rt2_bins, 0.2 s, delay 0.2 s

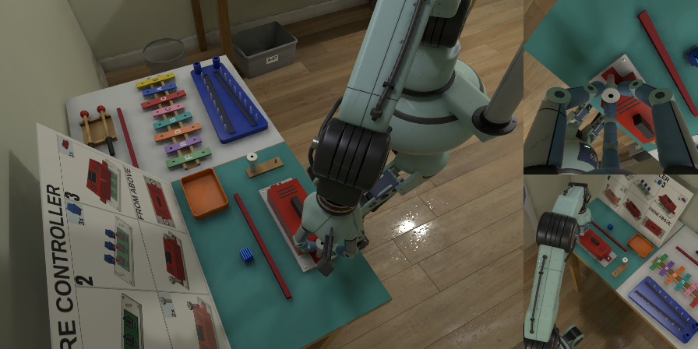R 394 354 869, 0 0 -100, 45 -89 0, 19, tips 0 -18 146, 15 10 146, -15 8 146. Camera 573 556 1420, -19 -56 -81, -94 33 -1

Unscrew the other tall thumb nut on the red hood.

0 128 128 127 128 128 204 248 128 128 128 128 128 128 128 128 128
